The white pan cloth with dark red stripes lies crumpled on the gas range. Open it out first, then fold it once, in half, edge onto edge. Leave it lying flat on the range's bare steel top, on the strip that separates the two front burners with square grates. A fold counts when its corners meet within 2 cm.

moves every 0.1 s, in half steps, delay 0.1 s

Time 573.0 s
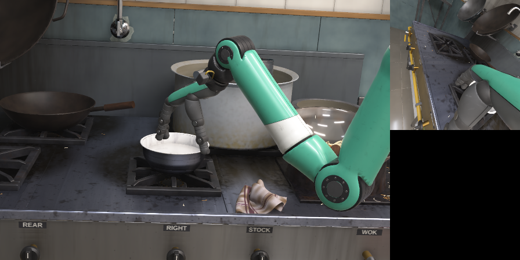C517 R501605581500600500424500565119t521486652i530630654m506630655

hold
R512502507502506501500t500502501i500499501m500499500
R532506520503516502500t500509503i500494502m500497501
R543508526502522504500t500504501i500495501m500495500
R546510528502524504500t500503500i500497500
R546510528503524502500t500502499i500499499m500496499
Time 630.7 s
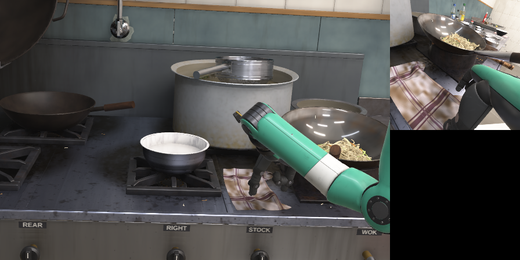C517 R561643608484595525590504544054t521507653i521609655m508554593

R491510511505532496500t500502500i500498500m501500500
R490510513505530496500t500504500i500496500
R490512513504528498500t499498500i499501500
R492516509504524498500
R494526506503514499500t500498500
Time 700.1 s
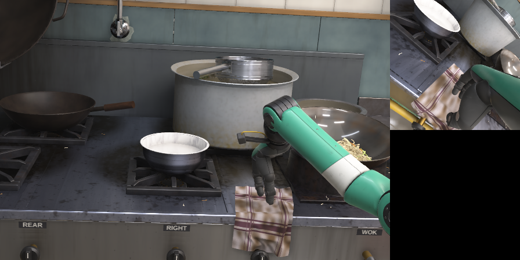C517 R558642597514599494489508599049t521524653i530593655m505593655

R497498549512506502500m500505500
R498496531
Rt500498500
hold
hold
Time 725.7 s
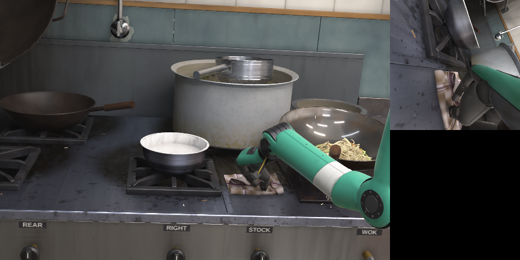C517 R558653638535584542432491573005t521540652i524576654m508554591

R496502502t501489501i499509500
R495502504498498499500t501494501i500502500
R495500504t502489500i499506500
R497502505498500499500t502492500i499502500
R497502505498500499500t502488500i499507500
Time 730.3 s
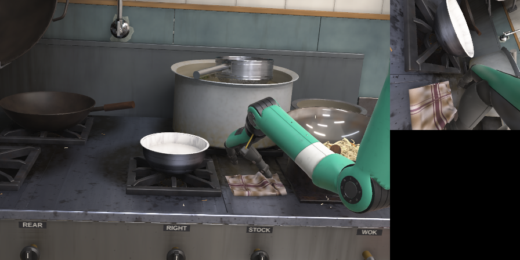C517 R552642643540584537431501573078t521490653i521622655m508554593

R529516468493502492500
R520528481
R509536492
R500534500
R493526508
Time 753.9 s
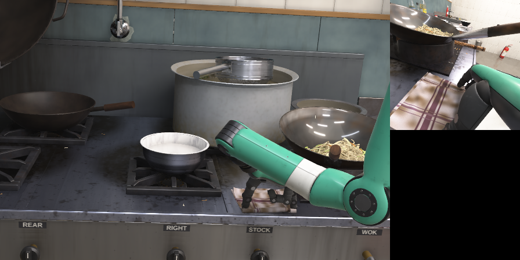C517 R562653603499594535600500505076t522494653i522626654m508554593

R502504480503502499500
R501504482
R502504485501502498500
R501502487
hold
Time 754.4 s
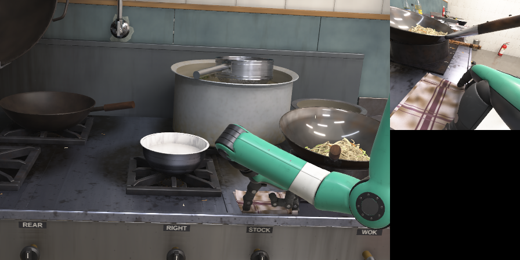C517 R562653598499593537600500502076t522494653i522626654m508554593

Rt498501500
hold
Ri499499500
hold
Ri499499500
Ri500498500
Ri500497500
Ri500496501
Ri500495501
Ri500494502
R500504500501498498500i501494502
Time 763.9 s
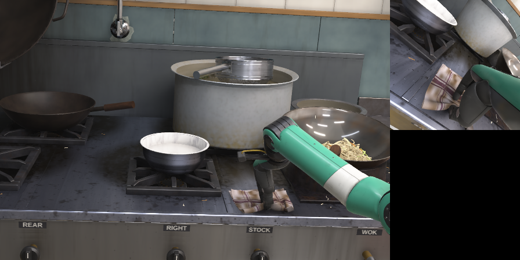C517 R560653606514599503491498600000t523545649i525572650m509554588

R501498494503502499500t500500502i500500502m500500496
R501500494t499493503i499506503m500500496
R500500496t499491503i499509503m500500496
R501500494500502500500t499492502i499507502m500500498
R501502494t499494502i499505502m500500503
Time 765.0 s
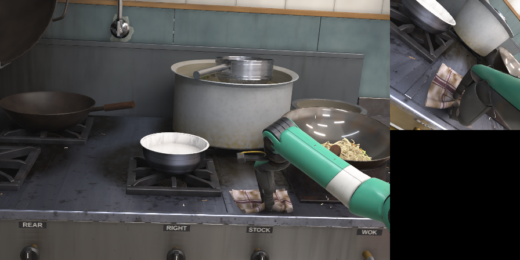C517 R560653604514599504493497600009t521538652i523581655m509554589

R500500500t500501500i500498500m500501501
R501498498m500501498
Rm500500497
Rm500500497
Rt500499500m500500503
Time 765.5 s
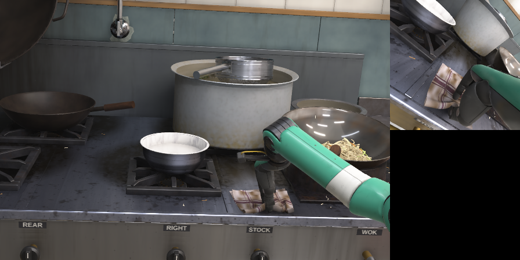C517 R560653604514599504494497600009t521538653i523579655m509555590

Rt500503501i500496501
hold
Rt500504500i500495500
Rt500505500i501492500
Rt500505500
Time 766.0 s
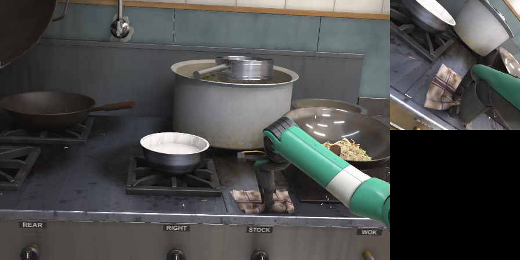C517 R560652604514599504494497600004t521541653i524575655m509555593

Rt500504500i501493500
Rt500505500i501492499
Rt500505500i501492499
Rt500505500i501494498
Rt500507499
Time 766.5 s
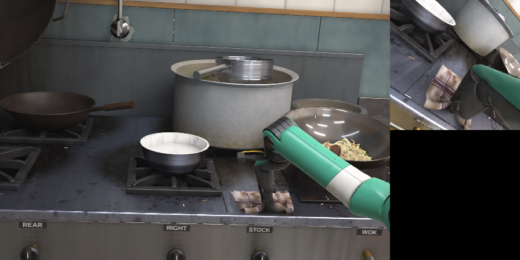C517 R560652604514599504494497600000t521546654i525566655m509555593

Rt501506498i501495498m500500499
Rt501508498i501494498m500500497
hold
Rm500500497
hold
Rm500500498
hold
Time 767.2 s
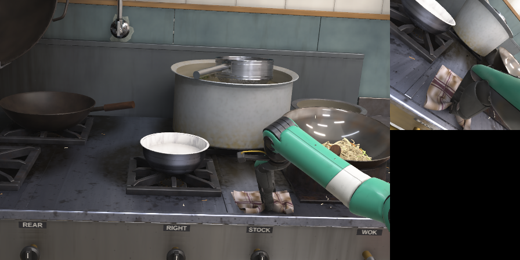C517 R560652604514599504494497600000t521545655i525564655m509555589

hold
R501494498
R500486496
R500482496
R500482496
R500480496
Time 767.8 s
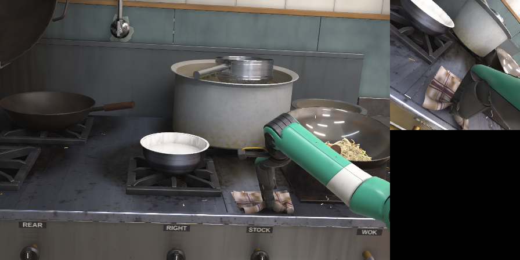C517 R561649603514599504494497600000t521544655i525563655m509555588

R501482494
R500488496
hold
hold
hold
hold
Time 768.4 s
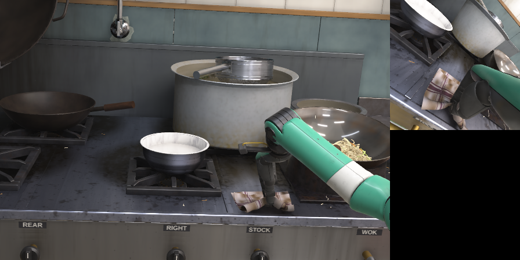C517 R561646602514599504494497600000t521544655i525563655m509555588

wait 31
R501500489
R502500476501500498500
R502500471500500496500
R503502474
R503502474499500497500
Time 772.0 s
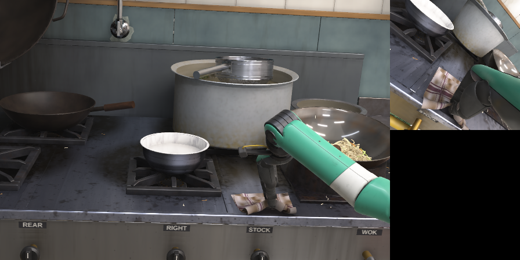C517 R561646597516599504494497600000t521544655i525563655m509555588

R503502474500500496500
R503502474
R502502476499500497500
R502504485
R498508495
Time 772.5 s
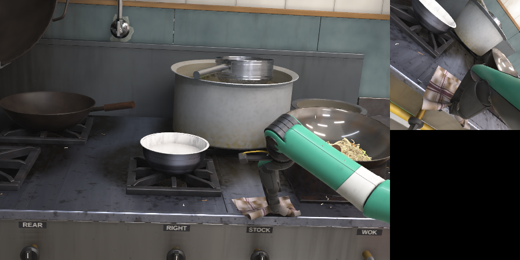C517 R562647590519598504493497600000t521544655i525563655m509555588

R498510499
R499510502
R501506503t501507498i500499500m500500501
Rt501504498i500504500m500500503
Rt501501498i499507500m500500505
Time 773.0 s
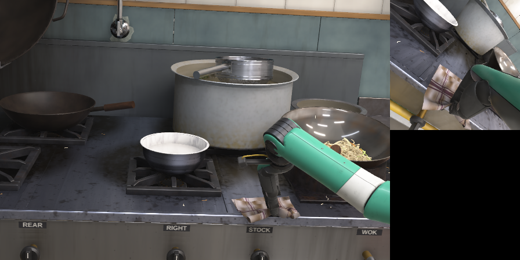C517 R562649590519598504493497600000t521545655i525564655m509555588

Rt501501499i499508500
Ri499507499
Ri499504500
Ri500500501
Rt500497500i500501500
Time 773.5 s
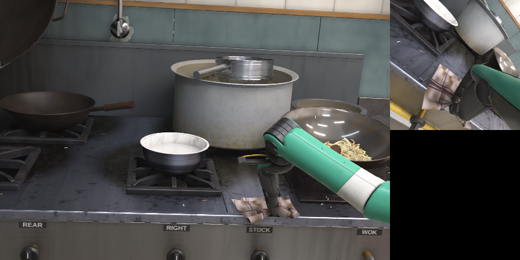C517 R562649590519598504493497600000t521546653i524572655m509555593

hold
Rt500498500
hold
Rt500498500i499503500
hold
Rt500497500
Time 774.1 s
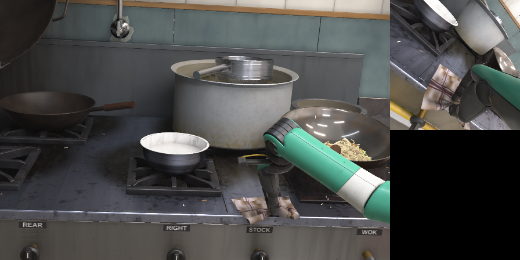C517 R562649590519598504493497600002t521542653i524574655m509555593

Rt500497500i499503500
Ri500502500
hold
Rt501497500i500502500
Ri499503500
R500498500
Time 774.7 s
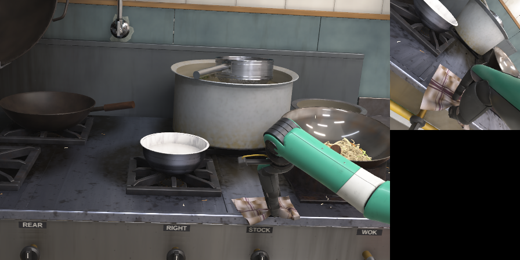C517 R562649590519598504493497600008t521538653i524578655m509555593

Rt500496500i500504500
R500496500t500497500
Rt500495500i500505500
Rt500498500i499502500
R499496502t500495500i499505500
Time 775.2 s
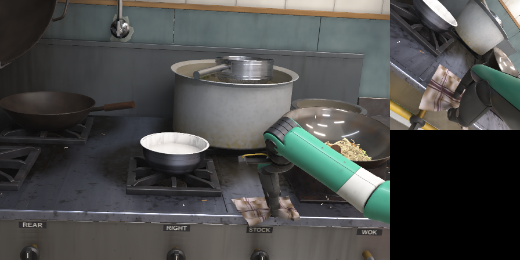C517 R562649590519598504493497600016t522533653i523583655m509555593

R499494502t500498500i499502500
R497488505t500494500i499506500
R496480511t500498500i500502500
R496476516t500493500i499506500
R496478516t500498500i500501500
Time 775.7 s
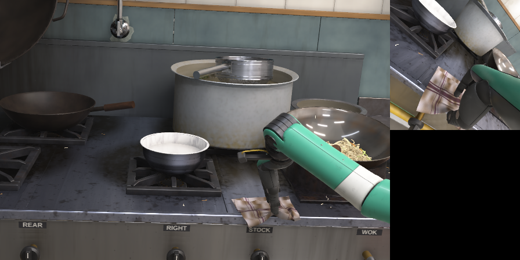C517 R561646592519598504493497600024t521527653i522589655m509555593

R495478513t500493500i499506500
R495478513
R498486508
hold
hold
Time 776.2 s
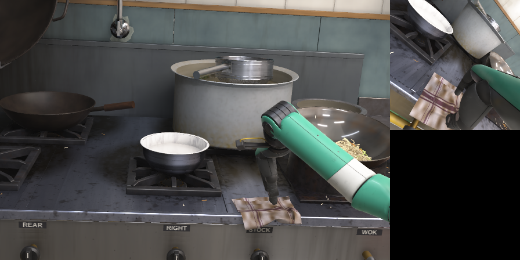C517 R560641595519598504493497600035t521520653i521595655m509555593

hold
R499502506500514504500t500498500i500502500
R496502511501528510500t500499500
R495502513500532512500t500497500i500503500
R496502511500532512500t500498500
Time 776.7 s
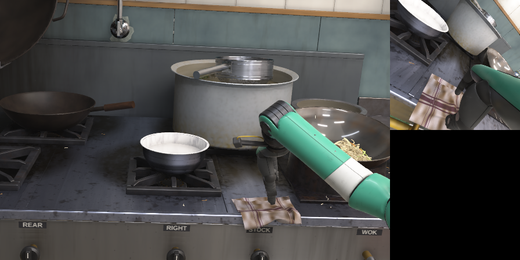C517 R560641596515599502504497600037t521519653i521597655m509555593

R498502512502532513500t500497500i500503500
R498502512503532511500
R498502512503532511500t500497500i500503500
R496502511503532511500
R497502510506532510500t500497500i500503500
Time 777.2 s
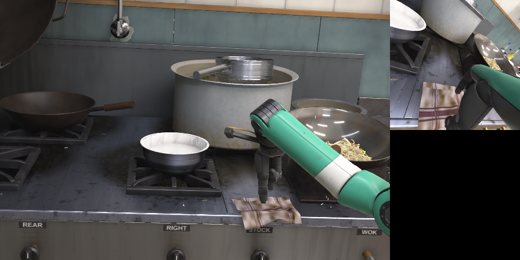C517 R558642600504600501535498594042t521516653i521601655m509555593

R497502510506530510500
R495502509506530510500t500497500i500503500
R494502510507532508500
R494504510507532508500t500496500i500503500
R495504509507532508500t500497500
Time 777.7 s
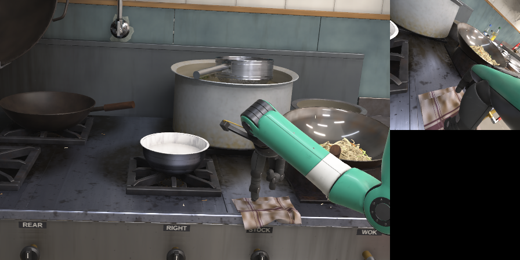C517 R557642603495600507562498578048t521512653i521605655m509555593

R497502510508530507500t500497500i500503500
R497504510509530508500t500497500i500503500
R496514507508526507500
R497524505504518505500
R498534503
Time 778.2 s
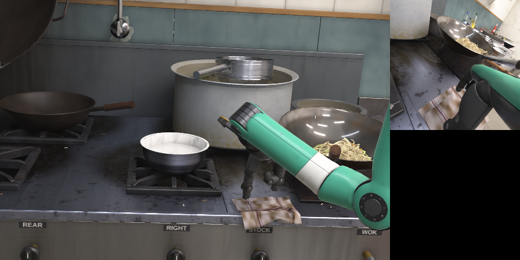C517 R556644606490598517582498557054t521507653i521609655m509555593

R499540502500502500500
R500532500
R501520498502502501500
R502510497503514502500
R503504495505528503500
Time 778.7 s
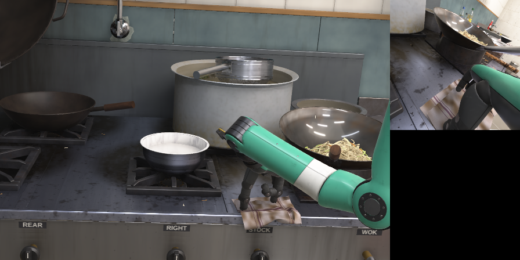C517 R555653606490598519585498553055t521507653i521609655m509555593

R502504497506534501500
R502504497507534499500
R498504499505528498500
R494504499503518499500
R490504497501510498500
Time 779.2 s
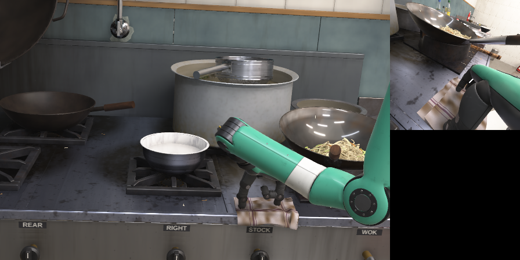C517 R556653606494596526596499527056t521506653i521609655m509555593

R488504498t500501500
R487504499
R488504498
R486504497
R486504497
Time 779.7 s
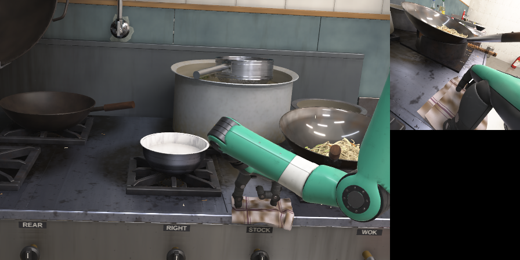C517 R553653605495596527597499523053t522509653i521609655m509555593

Rt499496500
Rt499495500
Rt499494500
Rt498493500
Rt498492500
R498504499t498492499
R498502499
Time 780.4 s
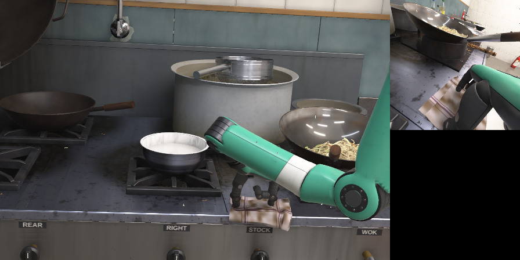C517 R551653605495596527597499523053t522509654i521609655m509555593

Rt498492499
R496500500
R496498500
R498494499
R498478499t500493500
R497464498499496502500
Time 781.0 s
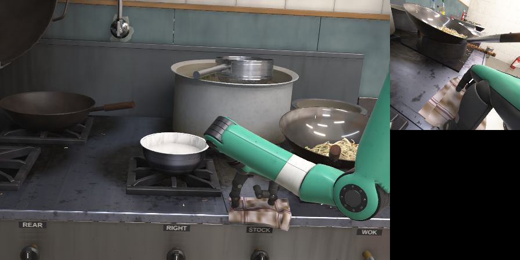C517 R551652605496596527597498523056t520506653i521609655m509555593

R498468492496488502500t501502500
R501484487495478504500t501503500i500499500
R500494484493472505500t501507501i501495500m500500498
R499498481491472504500t500502500i500502500m499500500
R497500480493472505500t500501500
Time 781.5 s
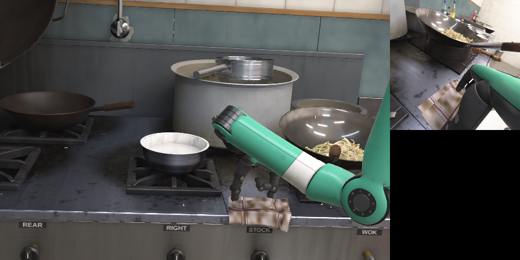C517 R551646602489597522593502537057t521504653i521607655m509555592

R498504483493472505500m500500501
R500518488494480503500
R500530496496490502500
R499528497
R498518499
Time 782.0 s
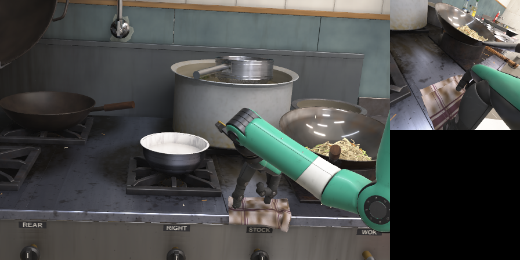C517 R550650598482598513583508555057t521505653i521611655m509555593

R496508495502506501500
R493502492502514501500
R492502491502516501500
R489502491502514501500
R487500490500510500500i500499500
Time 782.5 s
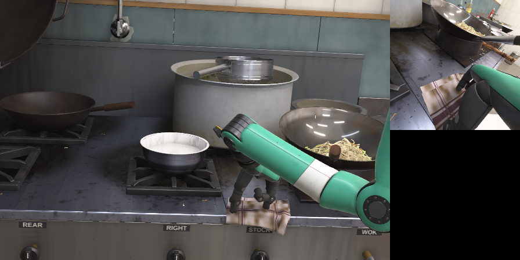C517 R548652596482597516587508549057t521505653i521611655m509555593

R488500493500506500500
R487502495
R487502495501502503500
R487500495
R487500495500504500500
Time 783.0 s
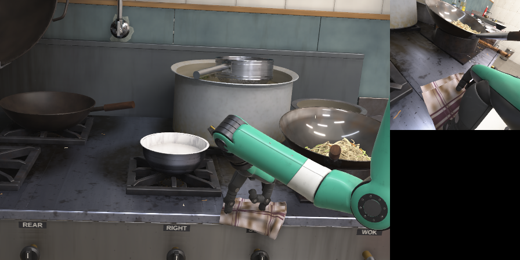C517 R545652595483597518590508544057t521505653i521611655m509555593

R487502495
R489502496500502500500
hold
R498500499
hold
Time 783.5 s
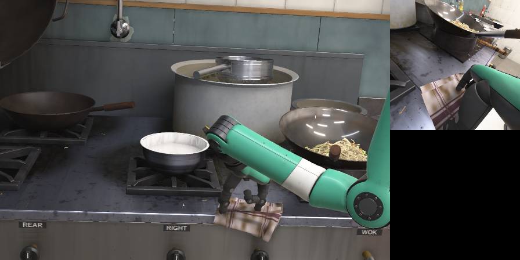C517 R542652593483597519591508542057t521505653i521611655m509555593

Ri501499500
Rt501499500
R500502500
R497502498501494498500
R493502496500488496500
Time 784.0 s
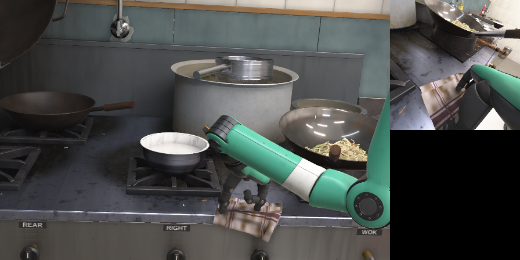C517 R542652593483597519591508542057t522505653i522610655m509555593

R487502502499482497500i499500500
R482502508497474498500t499500500
R476502510496474495500t499501500
R473502508498476496500
R471502507498478496500
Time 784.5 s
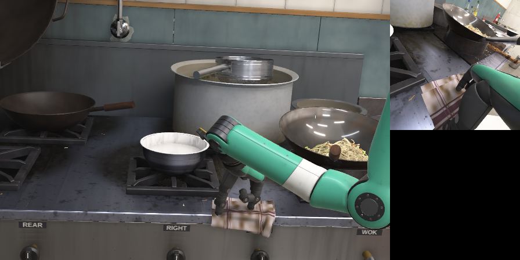C517 R538652594483598513582506558058t522504653i521610655m509555593

R469502506498482496500i500501500
R465502505499486497500
R467502502499488497500
R465502501500492500500t500501501
R463502500
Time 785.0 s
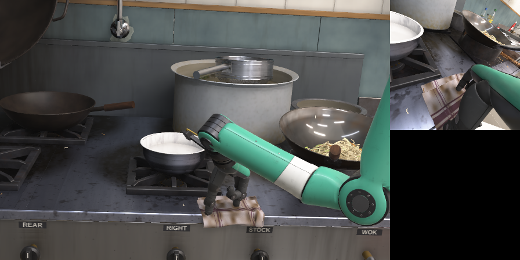C517 R529652595484598508571506570058t521505653i521611655m509555593

R461504496500498500500i501497500
R464504495
R479504497t501505500i501492501m500500498
R493504501t501512500i501488501m500499496
R499504502500498500500i501489501
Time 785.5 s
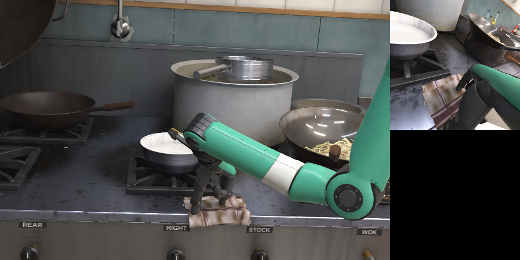C517 R521652595484598508570506571056t521506654i521609654m509555592

Rt501508500i500495500m500500496
R502504501t501507499i500498499m500500496
Rm500500496
Rm500500496
Rt500504500i500499500m500501498
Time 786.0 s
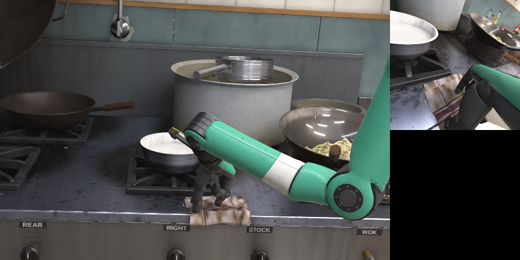C517 R520652595483598507569507572043t522514653i522599654m509554586

Rm500500501
Ri499500500m500500503
Rm500500504
Rm500500503
Rm500500503
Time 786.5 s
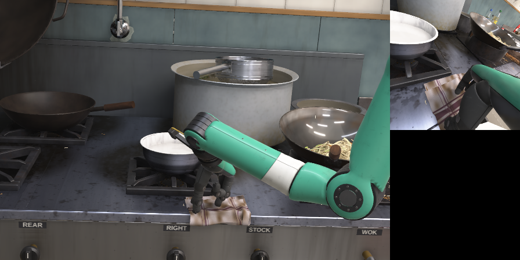C517 R520652595483598507569507572042t522514653i522598654m509554586

Rt500503500
Rm500500502
R500504500t500502500i500502500
R500502500t500503500i500501500m500500502
R498500499t500497500i500506500m500500503
R498500499500500500500t499500500i500502500
R498498499500498500500t500496500i500505500
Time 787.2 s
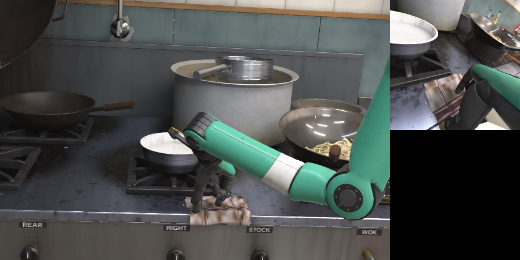C517 R520652595483598507569507572043t522514653i521600654m509554592

hold
R498484499t500497500
R498462499t500499500
R499456502498494499500
R501466503498486496500
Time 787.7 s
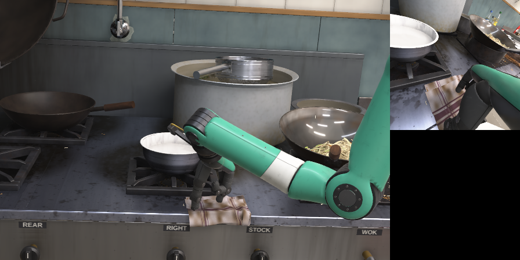C517 R520647594483598507569507572049t521510653i521605654m509554593

R502480504498478495500
R504492505498470492500
R503496506498466492500
R503498506499466493500
R504498505499466493500
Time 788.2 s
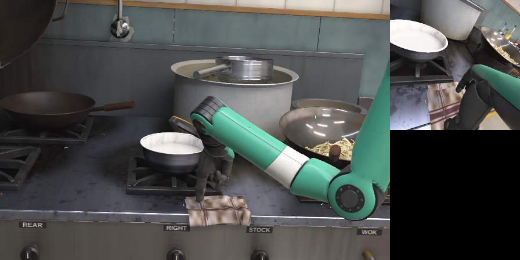C517 R521642595488599501550505586049t521510653i521605654m509554593

R505500503499466493500
R504498505499466493500
R502498504500466491500
R502500504502466492500
R504498505502466492500
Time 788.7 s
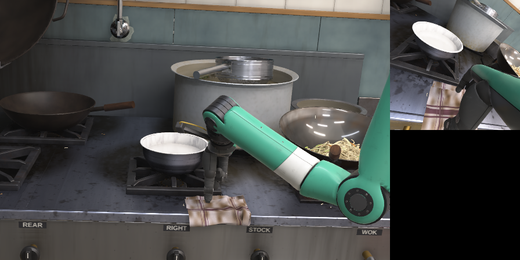C517 R522642596496600498519503598049t521510653i521605654m509554593

R504498505502464492500
R503500502503464495500
R503500502503466495500
R502500504503466495500
R503502502503464495500
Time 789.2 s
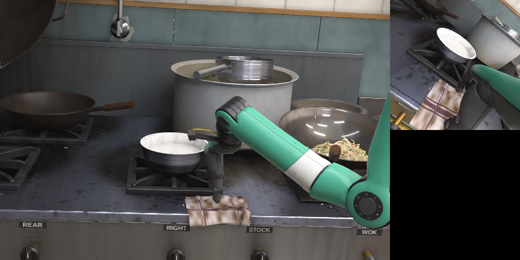C517 R523642598504600500485500599049t521510653i521605654m509554593

R505502503503464495500
R503500502502466497500
R503500502504466498500t500501500
R503502502504464498500
R505502503502464497500
